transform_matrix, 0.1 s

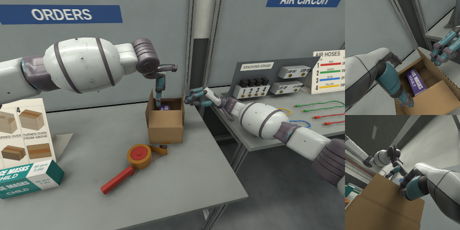R 832 -82 191, 2 95 -32, 1 32 95, 0, tips 21 57 151, 32 67 154, 6 61 153. L 832 60 233, 6 -1 -100, -100 6 -6, 119, tips 21 17 150, 29 -129 154, 6 -133 153. Base. Head 0 38. Camera 238 0 567, 79 0 -62, 0 -100 0
right matrix: -1.000 0.005 0.024 0.832 0.024 0.316 0.949 -0.082 -0.002 0.949 -0.316 0.191; gripper: 0.000; thumb: 0.021 0.057 0.151; index: 0.032 0.067 0.154; middle: 0.006 0.061 0.153
left matrix: -0.061 -0.996 0.062 0.832 -0.998 0.060 -0.011 0.060 0.008 -0.063 -0.998 0.233; gripper: 0.119; thumb: 0.021 0.017 0.150; index: 0.029 -0.129 0.154; middle: 0.006 -0.133 0.153
base: 0.000 0.000 0.000
head: -0.002 0.663

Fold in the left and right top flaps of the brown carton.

right matrix: -1.000 0.005 0.024 0.832 0.024 0.316 0.949 -0.082 -0.002 0.949 -0.316 0.192; thumb: 0.025 0.080 0.141; index: 0.029 0.050 0.147; middle: 0.006 0.055 0.150
left matrix: -0.026 -0.999 0.019 0.834 -1.000 0.026 -0.001 0.060 0.001 -0.019 -1.000 0.225; thumb: 0.022 0.017 0.150; index: 0.030 -0.134 0.151
head: 0.000 0.663
